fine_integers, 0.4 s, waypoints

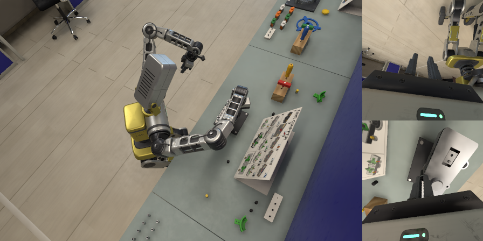R 513 -82 118, 1 0 -100, -98 19 -1, 7. L 273 319 144, -51 13 -85, -25 -97 0, 26. Base. Camera 196 -696 1316, -1 48 -88, 97 -22 -13
51271,-8230,11846,-19941,24231,-137,667,27263,31892,14397,-29340,3786,8325,2570,0,0,0

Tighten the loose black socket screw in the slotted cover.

51283,-8241,11805,-16144,26919,-7,0,27279,31891,14389,-29360,3664,8354,2570,1,-5,-3
